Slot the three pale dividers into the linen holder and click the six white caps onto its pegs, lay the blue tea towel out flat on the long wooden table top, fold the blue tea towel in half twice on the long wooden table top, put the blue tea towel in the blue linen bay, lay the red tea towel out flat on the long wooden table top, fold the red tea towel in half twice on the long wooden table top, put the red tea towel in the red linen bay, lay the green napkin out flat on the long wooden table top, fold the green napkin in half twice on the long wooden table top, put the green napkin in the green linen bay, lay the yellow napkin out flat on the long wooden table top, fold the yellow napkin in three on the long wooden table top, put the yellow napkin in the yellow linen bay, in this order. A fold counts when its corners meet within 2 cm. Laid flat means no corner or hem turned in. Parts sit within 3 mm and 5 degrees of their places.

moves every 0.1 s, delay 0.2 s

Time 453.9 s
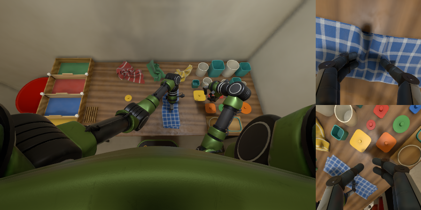C569 R578677335500599514566510426018t500481646i512517647m488517646e549649242 L522718338499600500506500400055t500538646i512464647m488467647e472635289 E500569

Lt500499500i500502500m500498500
Li500500501m500500501
Lt500496500i500503500m500504500
Lt500494500i500504500m500505500
Lt500496500
Lt500497500i500503500m500503500
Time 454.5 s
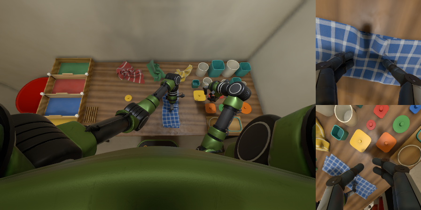C569 R578677335500599514566510426018t500481646i512517647m488517646e549649242 L522718338499600500506500400062t500540645i512460647m488461647e472635289 E500569

Lt500498500i500503500m500503500
Li500502500
hold
Li500501500
Lm500501500
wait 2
R495502504500500501500 L499497499
R490505510500499502500 L499494499
R482511520499499503500 L499489498500499500500
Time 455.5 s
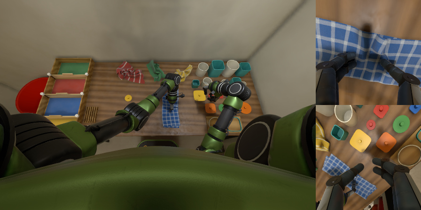C569 R578677335500599514566510426018t500481646i512517647m488517646e549649242 L522718338499600500506500400053t500536645i512464647m488467647e472635289 E500569

R474517528499498505500 L500485496500497500500t500506500i500496500m500493500
R468524536499498506500 L501484492501493500500
R464529541499498507500 L502485487502489500500t500505500i500496500
R462531544499498507500 L502489481503484501500
R461531546499498508500 L503492476503480501500
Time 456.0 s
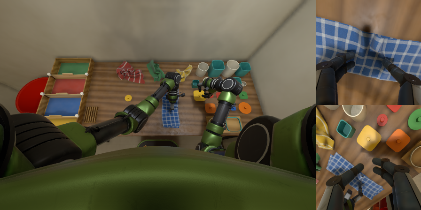C569 R570683345495599512567512427018t500481646i512517647m488517646e552649246 L522713337499600501510501400062t500540645i512462647m488461647e471636287 E500569

R461529545500498508500 L504494473503478501500
R462528542500498507500 L505495471503477500500
R465526536500499506500 L506495470503476500500
R468524529500499505500 L505496470503476500500
R471522523499499505500 L505498470502476500500
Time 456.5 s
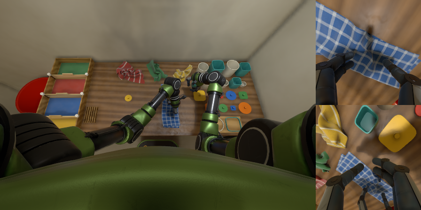C569 R556695362485598510567518428018t500481646i512517647m488517646e555649258 L524710328497600505536505407064t500541645i512460647m488460647e465642277 E500569

R474521518499499504500 L504501471502476500500
R475520517500499504500 L504504472501476500500
R475520517500499504500 L503506473500476500500
R475520517500499504500 L503506474500476499500
R474519516499499504500 L503506475500476499500
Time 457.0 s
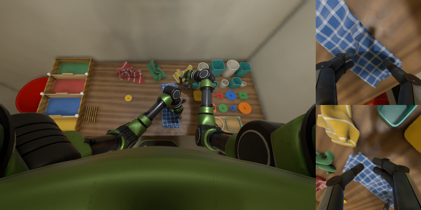C569 R545703371479597508567521429018t500481646i512517647m488517646e556647268 L526711317495600506563508423064t500541645i512460647m488460647e458646266 E500569

R475519515 L503506476500477499500
R477517514500500503500 L502506477500478499500
R481515511500500503500 L501505481500482499500
R486510508 L500503485500487500500
R491506504 L500502491500492500500
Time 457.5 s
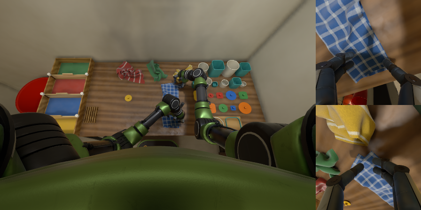C569 R536711378474596507567523429018t500481646i512517647m488517646e555645276 L527713308494600504584508446064t500541645i512460647m488460647e452648258 E500569

hold
L500500498
hold
hold
R500500499 L499501499
R501502499 L498502499
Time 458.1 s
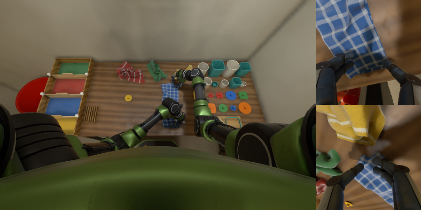C569 R533714380473596507566524429018t500481646i512517647m488517646e555644279 L527714305493600503589508454064t500541645i512460647m488460647e450649255 E500569

R501504500 L497504499500501500500
R501505500 L496505499
R501505500 L495507499500502500500
R501504499 L495507500
L496506499
R500501499 L497504499501501500500
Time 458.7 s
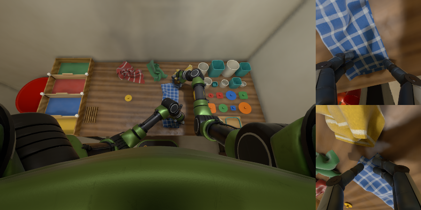C569 R534715380473596507567524429018t500481646i512517647m488517646e555644280 L526716305493600504588507453064t500541645i512460647m488460647e450649255 E500569

hold
L499501499
hold
hold
R499499500 L499501499500500500500
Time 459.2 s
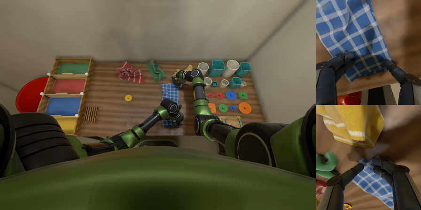C569 R534716380473596507566524429018t500481646i512517647m488517646e555643280 L525717305494600504588508452064t500541645i512460647m488460647e449649255 E500569

R499499501
R497499503
R495498504
R494498505
R493499505
R493499505 Lt500499501
R492500504
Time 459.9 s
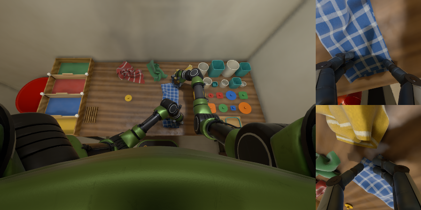C569 R533716381473596507566524429018t500481646i512517647m488517646e555643281 L525717305494600504588507452064t500541645i512460647m488460647e449649255 E500569

R492499504
R492499505
R492498505
R492498504
R492499503
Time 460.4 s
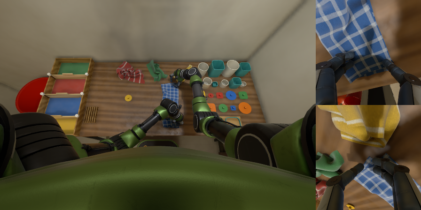C569 R530716383473596507567524429018t500481646i512517647m488517646e554642284 L525717305494600504588507452064t500541646i512460647m488460647e449649255 E500569

R492499503 Lt500500499
R493499502
R495499502
hold
hold
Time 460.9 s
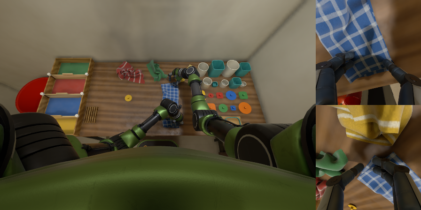C569 R527716385473596507567524429018t500481646i512517647m488517646e553641286 L525717305494600504588507452064t500541645i512460647m488460647e449649255 E500569

hold
R501498497 Lt500499501
R504497496
R507497493 L499501499
R510497491 L499502499
R513498489
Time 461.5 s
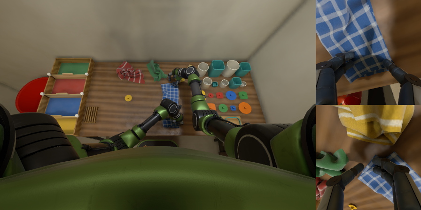C569 R527715385473596507566524429018t500481646i512517647m488517646e553641285 L525717305494600504588507452064t500541645i512460647m488460647e449649255 E500569

R514499489
R514500490
R512502490
R508502493
R504503495
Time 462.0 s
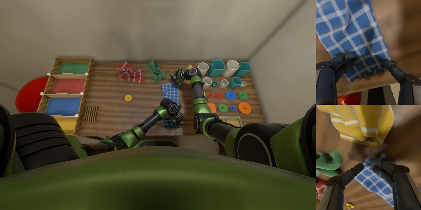C569 R532715382473596507566524429018t500481646i512517647m488517646e554643282 L526717306494600504588507452064t500541646i512460647m488460647e449649255 E500569

R501504497
R500504498
hold
R499501499
R499501499
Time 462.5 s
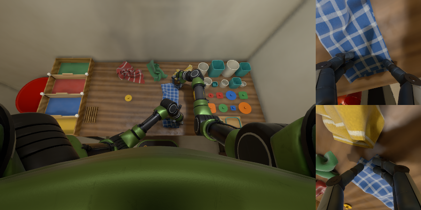C569 R534716380473596507567524429018t500481646i512517646m488517646e555643280 L526717306494600504588507452064t500541646i512460647m488460647e449649255 E500569

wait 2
R499501500497499502500i500502501
R499500502495499504500
R498500504495499505500
R496500504496499505500 Lt500500499
R494500504i500503502
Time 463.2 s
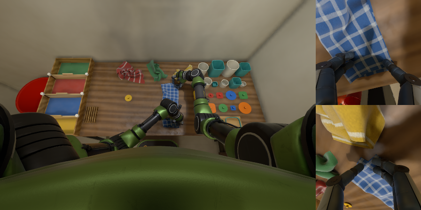C569 R535720382471596504567523430018t500481646i512516646m488517646e558646284 L528721307494600504588507454064t500541646i512460647m488460647e452652255 E500569

R493500504
R492501503i500503502
R492501503 Lt500500501
R492501503i500503501
R493501502
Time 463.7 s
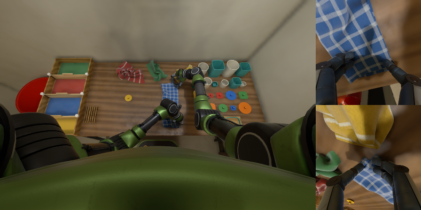C569 R532716382468595502566524429018t500481646i512516646m488517646e555641286 L525717306494600504588507452064t500541645i512460647m488460647e449649255 E500569

Ri500504501
hold
hold
R499502499
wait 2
R498502500
R496502501i500502502
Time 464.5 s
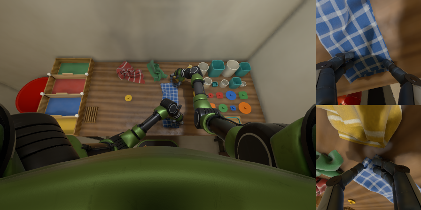C569 R530716383468595502566524429018t500481646i512518646m488517646e555640288 L525717306494600504588507452064t500541645i512460647m488460647e449649255 E500569

R494502503
R493502503 Lt500500501
R492501503
R492501503
R491500503
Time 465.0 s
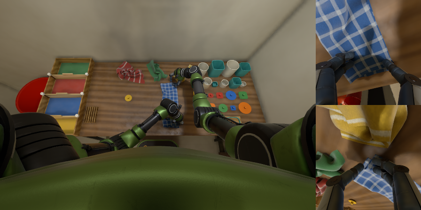C569 R530720386468595501567524430018t500481646i512516647m488517646e557643291 L528721307494600504588507454064t500541646i512460647m488460647e452652255 E500569

R492500503i500503501
R492500502
R494500501
hold
R497501499
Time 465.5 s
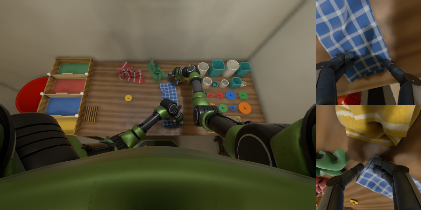C569 R526716386468595502566524429019t500481646i512518647m488517646e554639291 L526717306494600504588507452064t500541646i512460647m488460647e449649255 E500569

Ri500501500
hold
Lt500500499
Ri500501500
hold
Ri500500501
Ri500500501 L499501498
L498501496t500500501
L497501494
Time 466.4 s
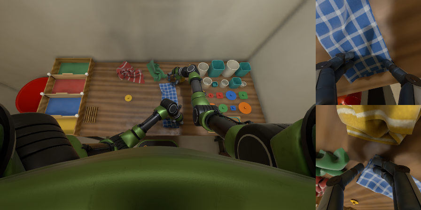C569 R526716386468595502566524429019t500481646i512518647m488517646e553639291 L525717306494600504588507452064t500541645i512460647m488460647e449649255 E500569

Ri500501500 L496501493
Ri500501500 L496502492t500500501
Ri500501500 L496502491
L496502491
Ri500501500 L496502491
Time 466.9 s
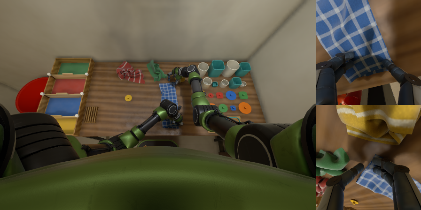C569 R526716386468595502566524429018t500481646i512517647m488517646e553639291 L525717304494600504588507453063t500541646i512460647m488460647e448649254 E500569

L496502492t500501500
L496502493
hold
L498502496
Lt500502500
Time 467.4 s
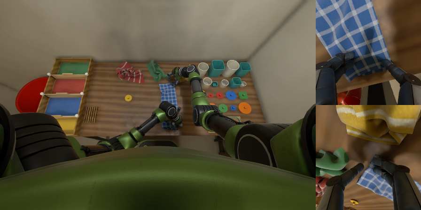C569 R526716386468595502566524429018t500481646i512517646m488517646e553639291 L524717301494600504588507453063t500540646i512460647m488460647e446649252 E500569

hold
Ri500501501
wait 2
R500499499t500499500i500502501m500501500 Lt500501500i500501500m500501500
R499497499t500491500i500511501m500510500 L499499499t500495500i500505500m500505500
R499494499t500485500i500521500m500516500 L499496499
R499489499i500522500 L498491499500499500500t500495500i500505500m500505500
R500485498t500492500i500519499 L497487499500498500500i500502500
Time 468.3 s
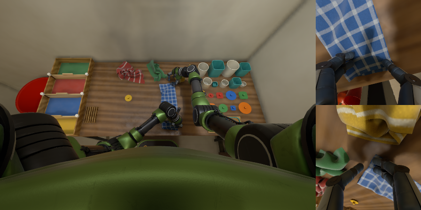C569 R526716386468595502566524429022t500479646i512518647m488519646e554639291 L524717301494600504588507453062t500540645i512461647m488461647e446649252 E500569

R498481497501498499500i500508499 L492484498500494499500t500491499i500507499m500508499
R496479495501495498500i500497500 L488484498500490499500t500497500i500502500m500502500
R492481493503490496500i500493500 L482486498499485498500t500492499i500506499m500506499
R488484490504486494500 L479487499499481497500t500503500i500498500m500498500
R485487488505483492500 L476489499499479497500
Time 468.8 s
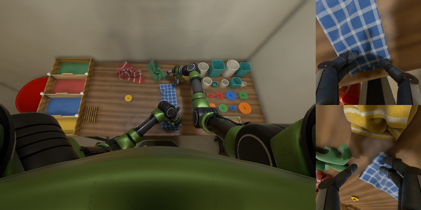C569 R525711385468595502568524430052t500466646i512540646m488533646e553640288 L522713300494600504590507457045t500531645i512469646m488469646e443649250 E500569

R484489486505481491500i500498500 L474489499499478497500t500505501i500497501
R483490485506480491500 L475490499499478497500
R484491485506479491500 L476491499499480497500
R484493486505478492500 L481492498500484498500
R483494487504478492500 L486494498500488498500
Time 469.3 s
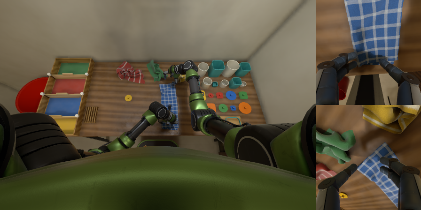C569 R520706381478597502583520448049t500466646i512533646m488533646e551641286 L513708301498600501598502482050t500534645i512467647m488468646e436649242 E500569

R483496489502478492500
R482498489501478492500 L496499499500496500500
R482499490500478492500
R481500490500478492500
R482500491500478492500
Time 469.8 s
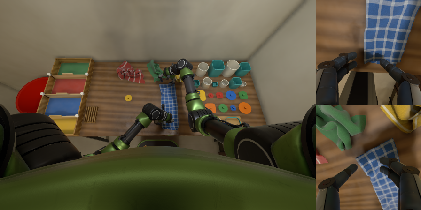C569 R514704377488599502596512475049t500466646i512533646m488533646e548641286 L508706300500600500600500498050t500534646i512467647m488467646e432648237 E500569

R483501490500480493500
R487500492500483494500
R490500494500488496500
R494500496500492498500
hold
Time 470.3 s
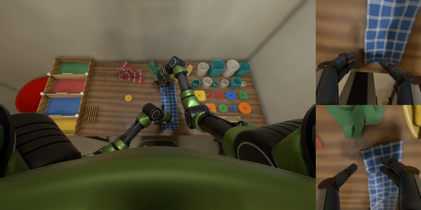C569 R508704373498600500600502503049t500466646i512533646m488533646e544639290 L508706300500600500600500499050t500534646i512467647m488467646e432648237 E500569

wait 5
R501500499
L501500499
hold
R501499499
hold
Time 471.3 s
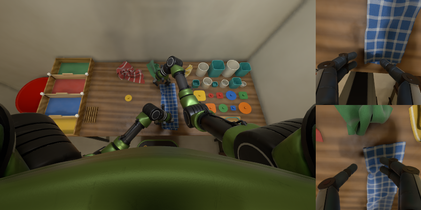C569 R506705373500600500600500510049t500466646i512533646m488533646e543638291 L508707300500600500600500499050t500534646i512467647m488467646e432648237 E500569

hold
R500501499 L500502499
R500504499500500499500 L500506498
R500509500500499499500 L500511497500500499500
R500512500 L500516496
R499516501500498499500 L500520496
R499518501 L500521497500500499500
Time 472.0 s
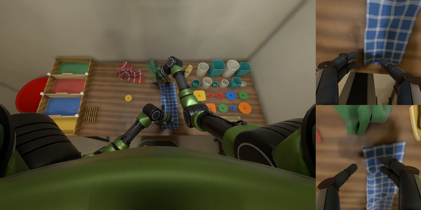C569 R506706373501600500600499510049t500466646i512533646m488533646e543638291 L508708300500600500600500499050t500534646i512467647m488467646e432648237 E500569

R499519501500498499500 L500518497500500499500
R500518500 L500513498
R500514500 L500508498
R500510499 L500504498
R500506499500499500500
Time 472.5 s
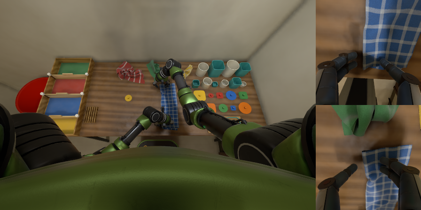C569 R506712373502600499599498512049t500466646i512533646m488533646e542636294 L508715299501600500600499499050t500534646i512467647m488467646e431648237 E500569

hold
hold
hold
hold
L500500499
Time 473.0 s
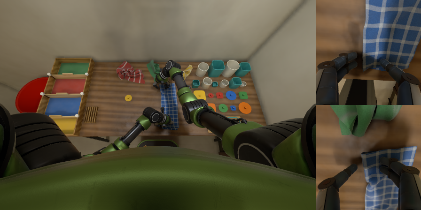C569 R506715374502600499599498513049t500466646i512533646m488533646e542635295 L508716299502600500600498499050t500534646i512467647m488467646e431648237 E500569

R500500500 L500501499
R500501500 L500502498
R500502501 L500503498
R500502501
R500502500 L500502499
hold
L500501499
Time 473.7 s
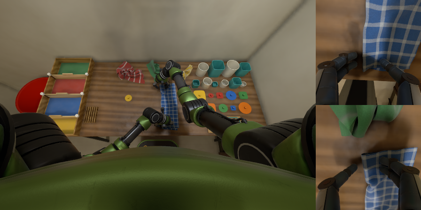C569 R506716374502600499599498513049t500466646i512533646m488533646e541635296 L508717299501600500600499499050t500534646i512467647m488467646e431648237 E500569

hold
hold
Rt500509500i500492500m500492500 Lt500491500i500509500m500508501
Rt500512500i500488500m500488500 Lt500488500i500512500m500511501
Rt500511500i500488500m500488500 Lt500488500i500512500m500512500
Rt500504499i500497500m500498500 Lt500496499i500504499m500503499
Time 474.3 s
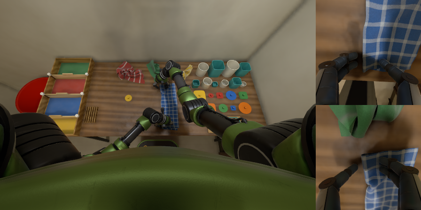C569 R506717374502600499599498513042t500470646i512530647m488530646e541635296 L508718299502600500600498499043t500530646i512471647m488470647e431648237 E500569

Rt500502500i500498500m500498500 Lt500497500i500503500m500504500
Rt500503499i500499500m500499500 Lt500497499i500503499m500503499
Rt500506499i500495499m500495499 Lt500494498i500505499m500506499
Rt500501500i500499500m500499500
Rt500503499i500497499m500497499 Lt500496499
Rt500497501i500500501m500500501
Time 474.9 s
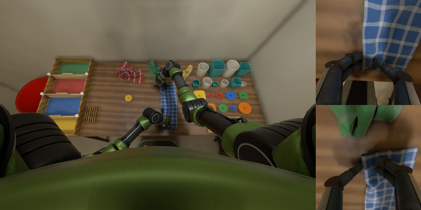C569 R506717374502600499599498513024t500480645i512521646m488521646e541635296 L508718299502600500600498499022t500520645i512481646m488481646e431648237 E500569

Lt500500501
Lt500501501m500499500
Rt500499500 Li500500501
Lt500501501i500499501m500499501
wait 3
R500501500 Lm500501500
R500502500
hold
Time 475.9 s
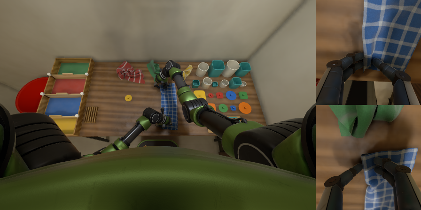C569 R506717374502600499599498513024t500479645i512520647m488520647e541635296 L508718299502600500600498499019t500518645i512482646m488482647e431648237 E500569

hold
Li500501500
Ri500500499
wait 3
Rt500505500i500496500m500494499 L501499499t500497499i500502499m500502499
L503499499t500495498i500504499m500504499
L504499499
